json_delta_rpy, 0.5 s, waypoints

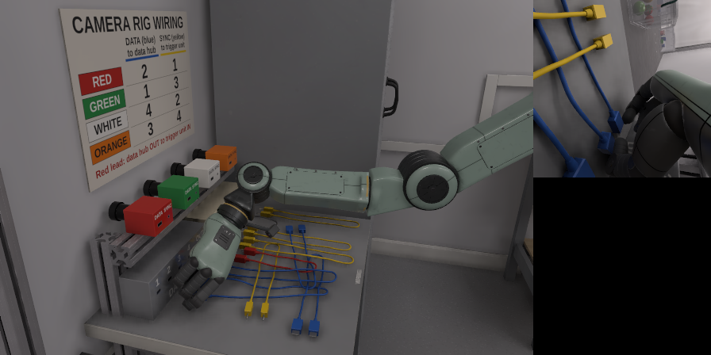R 709 492 6, 51 38 -77, -57 82 3, 13, tips 22 33 128, 23 78 130, 8 52 90, -14 48 80. Camera 197 963 512, 53 -77 -36, -83 -56 0

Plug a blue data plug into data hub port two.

{"arm": {"position": {"x": -27.5, "y": -19.3, "z": -0.3}, "grip": 0.12, "thumb": {"thumb_x": 0.3, "thumb_y": -0.1, "thumb_z": 0.0}, "index": {"index_x": -0.1, "index_y": 0.2, "index_z": 0.1}, "middle": {"middle_x": 0.0, "middle_y": 0.5, "middle_z": -0.2}, "ring": {"ring_x": 0.0, "ring_y": 0.0, "ring_z": 0.1}}}
